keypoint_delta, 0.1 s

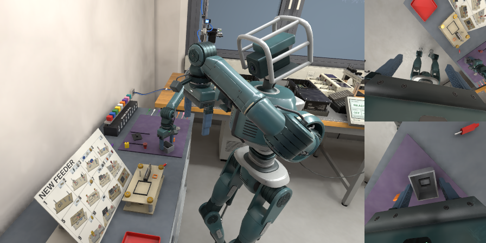R -51 783 1125, 0 100 0, -67 0 -75, 68. L 61 348 633, 0 100 0, -42 0 91, 110. Base. Camera 824, 3 48 88, 100 -5 0

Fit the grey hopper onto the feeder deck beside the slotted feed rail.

R500504500500501500500500500 L500500500 B500500500
